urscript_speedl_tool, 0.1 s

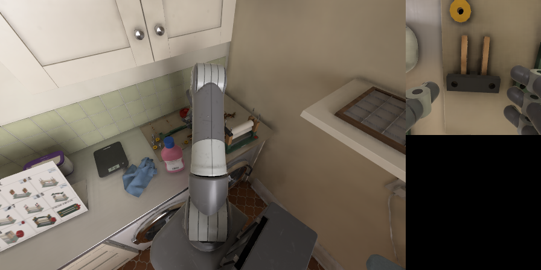R -42 795 737, 0 100 0, -58 0 82, 90, tips 0 -57 176, 30 55 178, 0 56 179, -30 55 178. Base. Head -49 49. Camera 861, 0 76 65, 100 0 0

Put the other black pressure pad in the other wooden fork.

speedl(in_tool([-0.006, -0.008, 0.078, 0.00, 0.00, 0.00]), a=5)
rq_move(105)
set_thumb([0.000, 0.000, 0.000])
set_index([0.000, 0.000, 0.000])
set_middle([0.000, 0.000, 0.000])
set_ring([0.000, 0.000, 0.000])
set_base([0.000, 0.000, 0.00])
set_head([0.00, 0.00])
